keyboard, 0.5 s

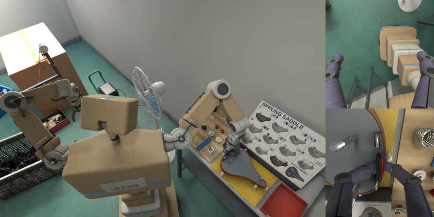R 329 1115 546, 0 100 0, -64 0 77, 4, tips 0 -11 145, 0 10 146. L -525 915 701, 0 100 0, 99 0 13, 126, tips 0 75 146, 0 -74 147. Base. Camera 1203, -5 77 63, 100 7 0

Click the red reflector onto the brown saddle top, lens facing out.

R> r4 x4
